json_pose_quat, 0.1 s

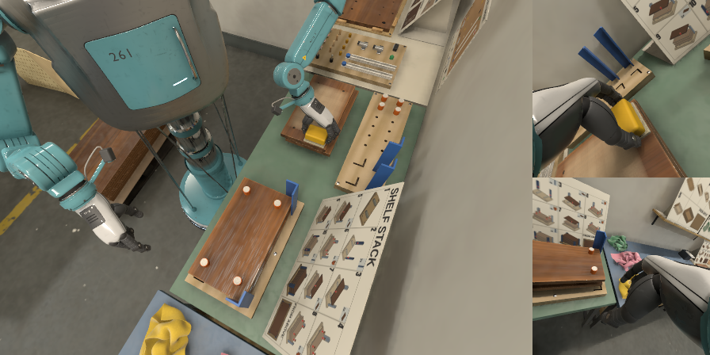R 433 -163 221, -1 25 -97, 100 -1 -1, 47, tips 16 4 125, 16 89 125, 6 44 74. L 303 381 86, 3 2 -100, -77 -63 -4, 63, tips 15 -4 125, 23 -82 125, 6 -82 125. Base. Camera 719 62 808, -43 13 -89, 41 91 -6
{"right": {"position": [0.433, -0.163, 0.221], "rotation": [0.093, -0.706, -0.697, -0.085], "gripper": 0.047, "thumb": [0.016, 0.004, 0.125], "index": [0.016, 0.089, 0.125], "middle": [0.006, 0.044, 0.074]}, "left": {"position": [0.303, 0.381, 0.086], "rotation": [0.018, -0.904, 0.428, -0.009], "gripper": 0.063, "thumb": [0.015, -0.004, 0.125], "index": [0.023, -0.082, 0.125], "middle": [0.006, -0.082, 0.125]}, "base": [0.000, 0.000, 0.000]}

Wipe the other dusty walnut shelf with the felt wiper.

{"right": {"index": [0.016, 0.089, 0.126]}, "left": {"position": [0.302, 0.381, 0.084], "rotation": [0.017, -0.904, 0.427, -0.009], "gripper": 0.048, "thumb": [0.016, -0.028, 0.124], "index": [0.022, -0.070, 0.124], "middle": [0.005, -0.070, 0.122]}}
